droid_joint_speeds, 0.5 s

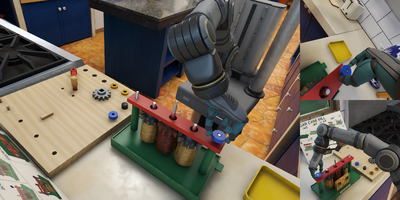R joints 1 40 26 55 21 88 -91, 502 205 166, 1 0 -100, -34 94 0, 16, tips 13 19 105, 12 58 106, 6 38 52. Torso joints 532. Base. Camera 846 267 471, -63 -48 -61, -67 74 11

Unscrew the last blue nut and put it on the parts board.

[0.00, 0.00, 0.00, 0.00, 0.00, 0.00, 0.00, 0.74, 0.000, -0.007, 0.000, 0.000, 0.008, 0.000, 0.000, -0.002, 0.010, 0.000, 0.000, 0.000, 0.000]
